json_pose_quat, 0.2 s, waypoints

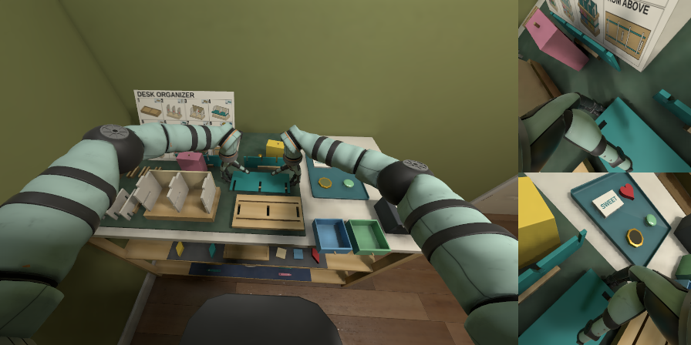R 576 -74 851, 2 55 -84, -3 -84 -55, 80, tips 12 -7 104, 18 86 105, 3 85 105. L 584 107 850, -2 -55 -84, -3 -84 55, 79, tips 12 7 104, 18 -85 105, 3 -85 106. Base. Camera 133 3 1386, 66 3 -75, 4 -100 0
{"right": {"position": [0.576, -0.074, 0.851], "rotation": [0.285, -0.959, 0.015, -0.005], "gripper": 0.080, "thumb": [0.012, -0.007, 0.104], "index": [0.018, 0.086, 0.105], "middle": [0.003, 0.085, 0.105]}, "left": {"position": [0.584, 0.107, 0.850], "rotation": [0.285, 0.958, -0.016, -0.005], "gripper": 0.079, "thumb": [0.012, 0.007, 0.104], "index": [0.018, -0.085, 0.105], "middle": [0.003, -0.085, 0.106]}, "base": [0.000, 0.000, 0.000]}

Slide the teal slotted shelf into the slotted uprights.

{"right": {"middle": [0.004, 0.086, 0.105]}, "left": {"rotation": [0.284, 0.959, -0.015, -0.005], "thumb": [0.013, 0.007, 0.105], "index": [0.018, -0.085, 0.106]}}
